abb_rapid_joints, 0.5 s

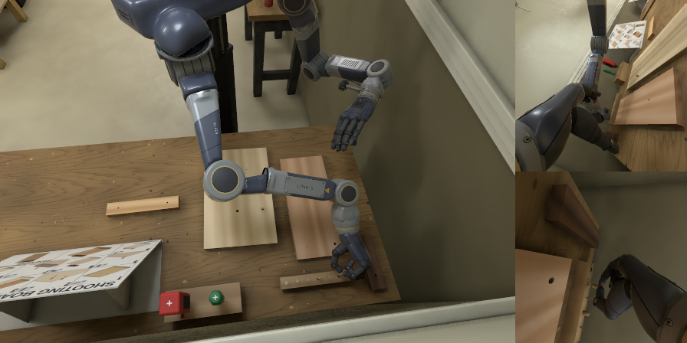R joints 27 69 -94 62 12 -70 30, 680 -288 57, 12 -76 -65, 99 16 0, 0, tips 18 35 106, 19 53 108, 6 44 66, -10 41 58, -22 41 52. L joints 36 27 -43 99 85 -76 -85, 467 11 152, 41 -56 -72, 24 82 -51, 96, tips 15 12 123, 21 -106 124, 4 -106 125, -13 -107 122, -28 -104 102. Torso joints 607. Base. Camera 546 -508 819, -29 36 -89, 75 66 2
T_ROB_R: MoveAbsJ [26.9,69.5,-93.7,62.2,11.9,-70.3,29.9], vmax, fine, tool0;
T_ROB_R: g_MoveTo 0.0;
T_ROB_R: Set_thumb [17.7,34.9,106.1];
T_ROB_R: Set_index [19.4,53.0,107.8];
T_ROB_R: Set_middle [6.2,44.3,65.5];
T_ROB_R: Set_ring [-10.0,41.4,57.8];
T_ROB_R: Set_little [-21.5,41.1,52.4];
T_ROB_L: MoveAbsJ [35.5,27.1,-43.2,98.9,84.6,-75.9,-84.8], vmax, fine, tool0;
T_ROB_L: g_MoveTo 96.0;
T_ROB_L: Set_thumb [15.0,12.0,123.1];
T_ROB_L: Set_index [21.1,-105.7,124.2];
T_ROB_L: Set_middle [4.0,-106.2,125.3];
T_ROB_L: Set_ring [-12.5,-106.9,121.5];
T_ROB_L: Set_little [-28.2,-104.4,102.2];
Set_torso [607.3];
Set_base [0.0,0.0,0.0];

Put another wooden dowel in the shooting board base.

T_ROB_R: MoveAbsJ [32.6,69.6,-96.8,73.1,10.7,-76.0,32.5], vmax, fine, tool0;
T_ROB_R: Set_thumb [18.2,38.2,104.1];
T_ROB_R: Set_index [19.7,49.4,105.1];
T_ROB_R: Set_middle [6.3,44.3,65.4];
T_ROB_R: Set_ring [-10.1,41.6,57.7];
T_ROB_R: Set_little [-21.2,41.1,52.3];
T_ROB_L: MoveAbsJ [35.5,27.2,-43.2,99.0,84.7,-75.9,-84.6], vmax, fine, tool0;
